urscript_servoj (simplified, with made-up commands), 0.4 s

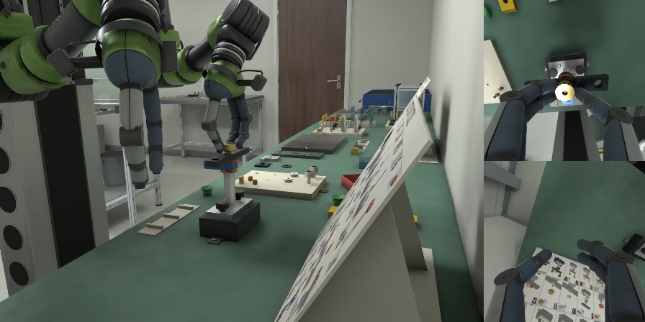R joints 11 -5 121 -29 -87 -137, 442 -348 212, 0 0 -100, -50 87 0, 38, tips 0 -28 145, 12 27 147, -12 27 147. L joints -29 0 110 36 -97 114, 392 -16 177, 0 4 -100, -24 -97 -4, 27, tips 0 24 144, 12 -20 146, -12 -20 145. Torso joints 816. Base. Camera 711 -693 313, -39 89 -23, 92 39 -3
right: servoj([0.2003, -0.0842, 2.1070, -0.5015, -1.5197, -2.3982])
right: rq_move(178)
right: set_thumb([0.000, -0.028, 0.145])
right: set_index([0.012, 0.027, 0.147])
right: set_middle([-0.012, 0.027, 0.147])
left: servoj([-0.5001, -0.0057, 1.9251, 0.6362, -1.6962, 1.9897])
left: rq_move(200)
left: set_thumb([0.000, 0.024, 0.144])
left: set_index([0.012, -0.020, 0.146])
left: set_middle([-0.012, -0.020, 0.145])
set_torso([0.816])
set_base([0.000, 0.000, 0.0000])

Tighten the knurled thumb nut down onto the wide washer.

right: servoj([0.1998, -0.0822, 2.1043, -0.5019, -1.5198, -2.3977])
right: set_thumb([0.000, -0.028, 0.146])
right: set_index([0.012, 0.027, 0.146])
left: servoj([-0.6040, -0.1119, 2.0300, 0.1934, -1.2774, 2.8426])
left: rq_move(206)
left: set_thumb([0.000, 0.023, 0.145])
left: set_index([0.012, -0.018, 0.147])
left: set_middle([-0.012, -0.018, 0.146])
set_base([0.000, 0.000, -0.0001])
